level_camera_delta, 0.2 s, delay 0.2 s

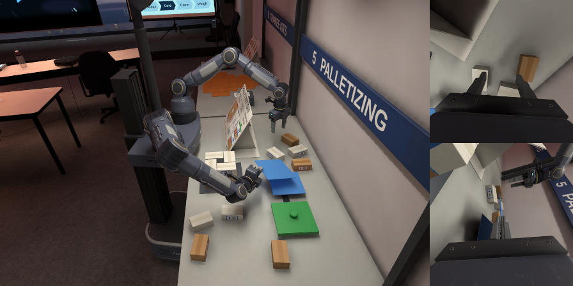R 151 803 929, 55 19 82, 22 -97 8, 1. L 297 788 1252, 0 100 0, 85 0 53, 66. Base. Camera 919, -4 57 82, 100 7 0

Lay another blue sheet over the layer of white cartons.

R456485505499465500499 L500500500 B500500500
